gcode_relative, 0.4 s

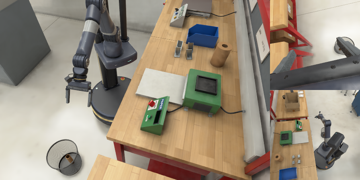R 544 -400 1034, 48 -39 -78, -62 -79 1, 110. Camera 1186 -395 1831, -56 30 -77, 46 89 1

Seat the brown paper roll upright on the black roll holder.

G91 G1 X26.7 Y76.4 Z44.4 A0.6 B0.5 C7.8 S110.0
